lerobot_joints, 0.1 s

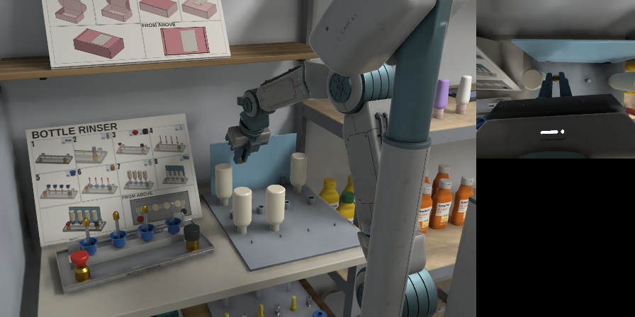R joints -2 18 7 97 -6 36 6, 653 72 147, 50 4 -86, 10 -100 1, 13. Torso joints 329. Base. Camera -456 497 633, 87 -33 -38, -35 -94 0
{"j1.pos": -2.2, "j2.pos": 17.7, "j3.pos": 6.5, "j4.pos": 96.7, "j5.pos": -6.1, "j6.pos": 35.6, "j7.pos": 6.2, "grip.pos": 12, "t1.pos": 328.8, "forward.pos": 0.0, "left.pos": 0.0, "turn_left.pos": 0.0}

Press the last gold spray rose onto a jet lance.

{"j1.pos": -5.8, "j2.pos": 14.3, "j3.pos": 6.8, "j4.pos": 95.4, "j5.pos": -7.7, "j6.pos": 40.5, "j7.pos": 10.3, "grip.pos": 0, "t1.pos": 328.8, "forward.pos": -0.1, "left.pos": 0.0, "turn_left.pos": 0.0}
